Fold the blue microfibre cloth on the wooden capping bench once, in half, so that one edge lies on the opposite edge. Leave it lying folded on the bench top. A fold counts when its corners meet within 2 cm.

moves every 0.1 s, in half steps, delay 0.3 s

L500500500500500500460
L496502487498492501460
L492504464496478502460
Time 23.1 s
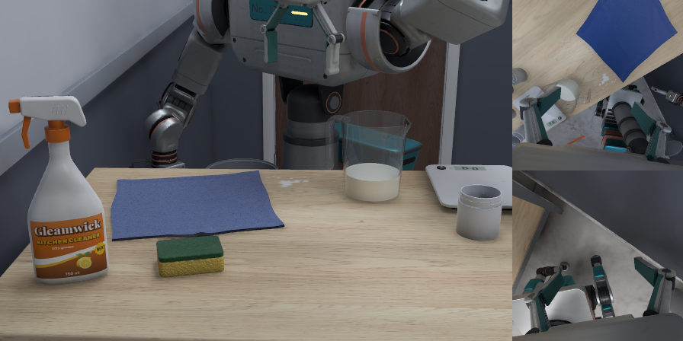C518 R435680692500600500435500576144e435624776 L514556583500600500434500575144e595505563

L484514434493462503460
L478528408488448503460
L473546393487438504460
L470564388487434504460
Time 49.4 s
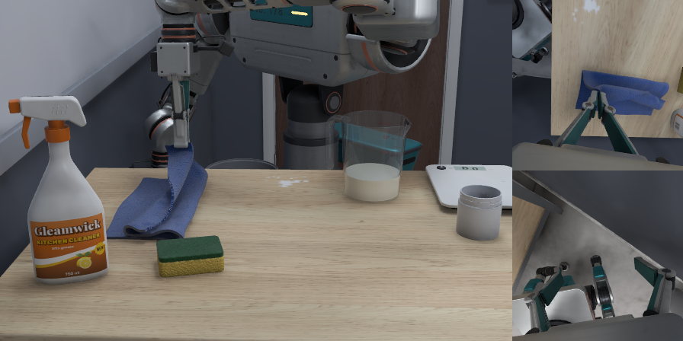C518 R435680692500600500435500576144e435624776 L457589584499599487489487401003e535516560

L466554521496498502500
L474550519496498502500
L482540513
L487530511498498501500
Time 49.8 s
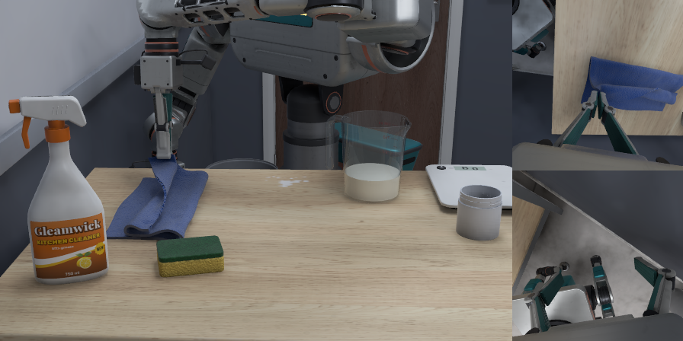C518 R435680692500600500435500576144e435624776 L448598590499599484490484402003e523522565

L494518505
hold
hold
hold
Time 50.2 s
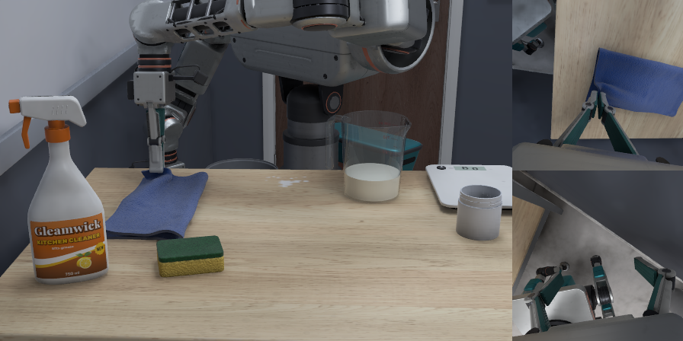C518 R435680692500600500435500576144e435624776 L445605592499598483492483402003e519525566

hold
L500498500500500500525
L500496500
L500486500
L500476500
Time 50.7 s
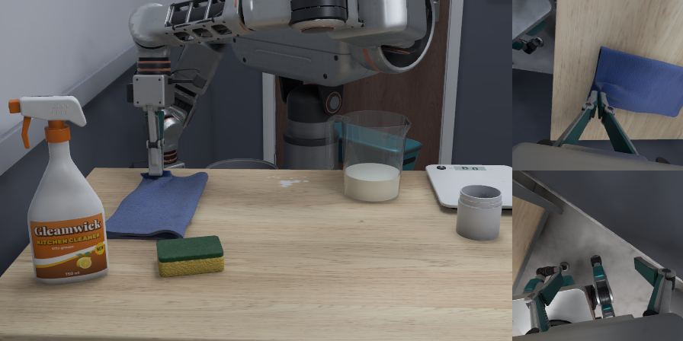C518 R435680692500600500435500576144e435624776 L444606592499598483492483402003e519525566

L501456502
L504436505
L511414510
L519400517
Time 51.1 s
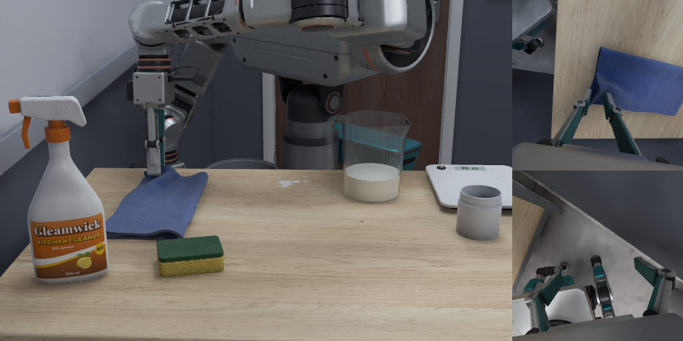C518 R435680692500600500435500576144e435624776 L444603592499598483492483402028e520523566

L527396525
L535400532
L541424534
L538448533
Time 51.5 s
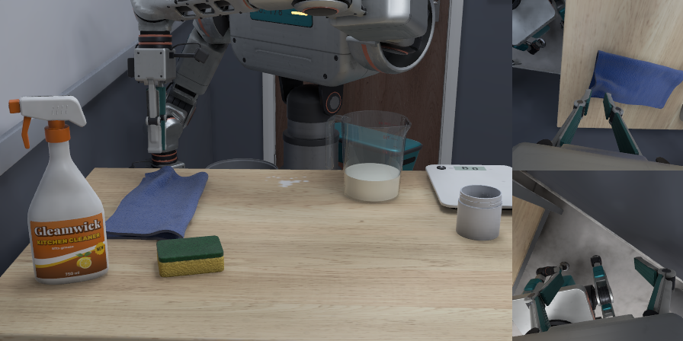C518 R435680692500600500435500576144e435624776 L446591594498598483492483402028e522516567

L527474523
hold
hold
hold
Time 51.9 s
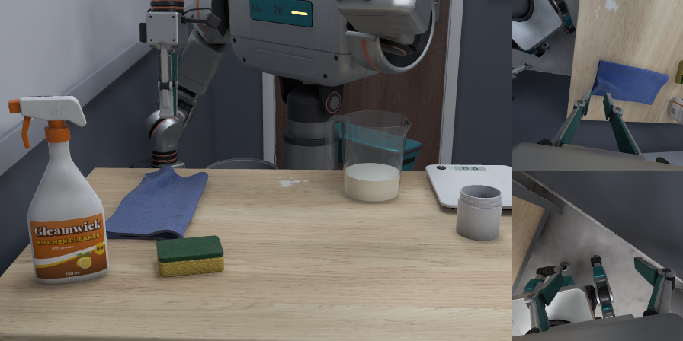C518 R435680692500600500435500576144e435624776 L453577600498598482492482402028e527507569

hold
hold
hold
hold
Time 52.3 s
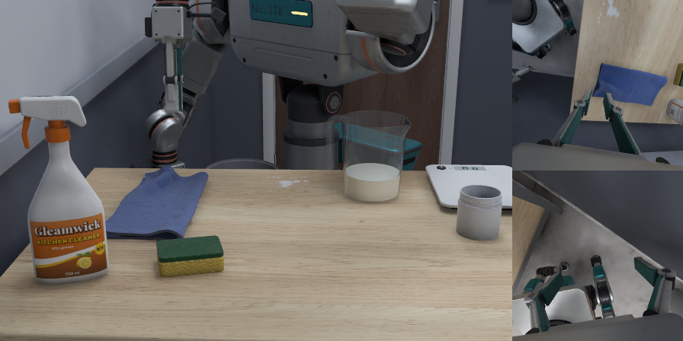C518 R435680692500600500435500576144e435624776 L454576601498598483492483402028e527507569

hold
hold
hold
hold
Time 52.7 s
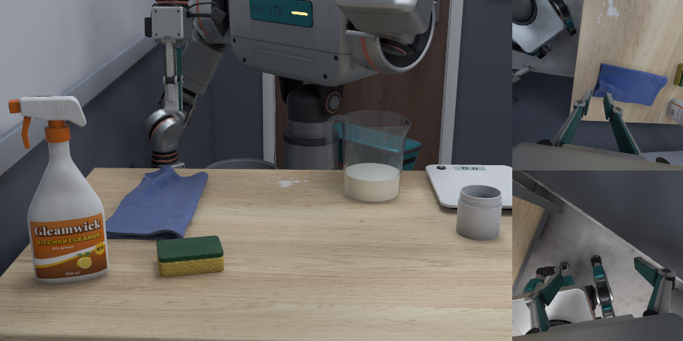C518 R435680692500600500435500576144e435624776 L454576601499598483492483402028e527507569

hold
hold
hold
hold
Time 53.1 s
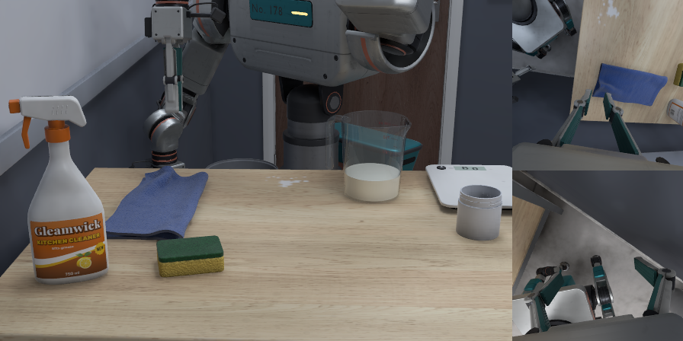C518 R435680692500600500435500576144e435624776 L454576600499598483492483402028e527507569

done
